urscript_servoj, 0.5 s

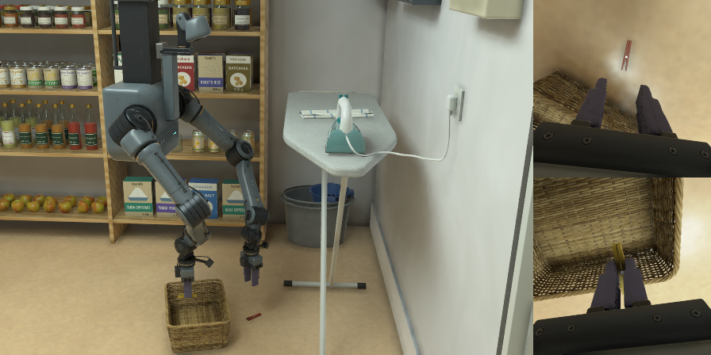R joints 46 15 -126 91 -42 -43 -39, 164 -76 208, 0 0 -100, 35 -94 0, 12. L joints 49 16 -114 61 -41 -19 4, 371 133 174, 0 0 -100, 75 -66 0, 40. Torso joints 213. Base. Camera 826 -2081 1383, -17 93 -32, 98 18 1
servoj([0.8090, 0.2582, -2.1969, 1.5926, -0.7248, -0.7468, -0.6814]) # right
rq_move(224) # right
servoj([0.8609, 0.2741, -1.9816, 1.0628, -0.7242, -0.3294, 0.0676]) # left
rq_move(146) # left
set_torso([0.213])
set_base([0.000, 0.000, 0.0000])

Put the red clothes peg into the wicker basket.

servoj([0.8151, 0.2650, -2.1906, 1.6127, -0.7382, -0.7553, -0.6720]) # right
rq_move(232) # right
servoj([0.8711, 0.2847, -1.9792, 1.0900, -0.7339, -0.3393, 0.0785]) # left
set_torso([0.160])
